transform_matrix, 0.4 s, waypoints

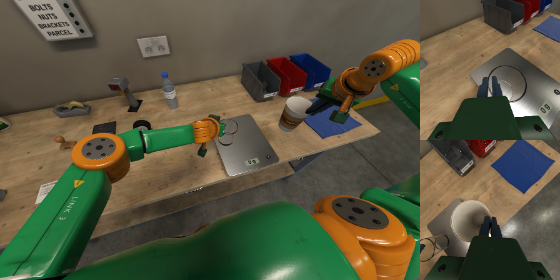R 356 -449 241, 36 -23 -91, -73 -67 -12, 4. L 471 -171 136, 57 -47 -67, -60 -80 5, 8. Camera 123 -25 573, 54 -16 -82, -29 -96 0
right matrix: 0.578 -0.734 0.355 0.356 -0.706 -0.669 -0.234 -0.449 0.409 -0.115 -0.905 0.241; gripper: 0.004
left matrix: 0.564 -0.597 0.571 0.471 -0.373 -0.801 -0.469 -0.171 0.737 0.051 -0.674 0.136; gripper: 0.008

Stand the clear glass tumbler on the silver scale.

right matrix: 0.575 -0.737 0.355 0.356 -0.706 -0.666 -0.240 -0.448 0.413 -0.112 -0.904 0.242; gripper: 0.005
left matrix: 0.522 -0.670 0.528 0.467 -0.416 -0.741 -0.527 -0.212 0.744 0.056 -0.665 0.121; gripper: 0.000
